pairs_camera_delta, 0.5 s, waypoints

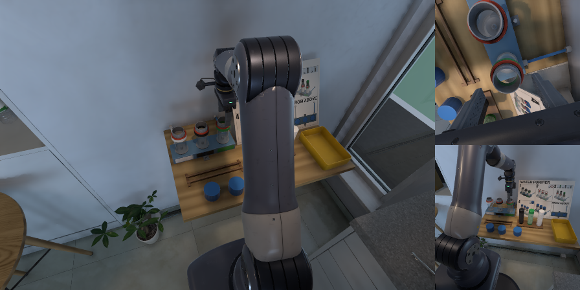R 26 -112 813, 0 65 76, -28 -73 62, 74. Base. Head -17 50. Camera 719, 0 -65 -76

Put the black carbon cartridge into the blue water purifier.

position x=+68 y=+8 z=-51 rotation rx=-0.2 ry=-0.2 rz=-0.6 grip=-10 | base forward=+0 left=+0 turn_left=+0.0
